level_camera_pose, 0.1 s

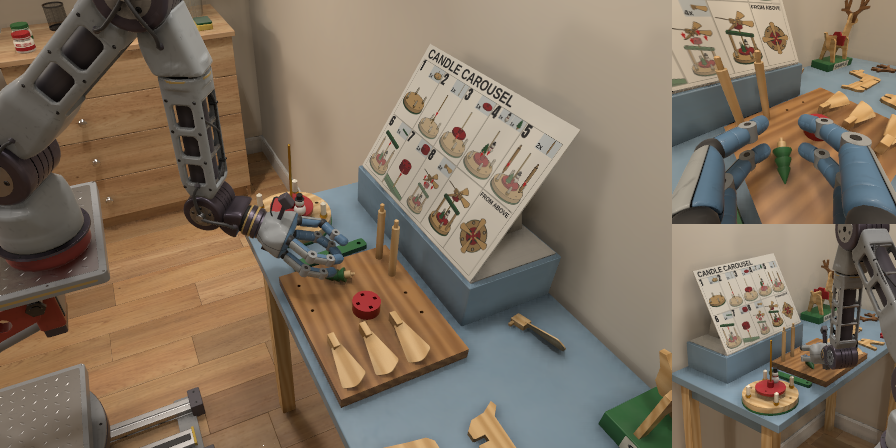R -4 638 716, 92 35 -18, -19 -1 -98, 32, tips 18 -24 147, 18 24 146, -18 24 146, -18 -24 146. Base. Camera 727, 0 62 79, 100 0 0
R499659429592535482481499402032t500500500i500500500m500500500r500500500 B500500500

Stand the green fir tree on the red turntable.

R499662429593534488487500401032m500501501
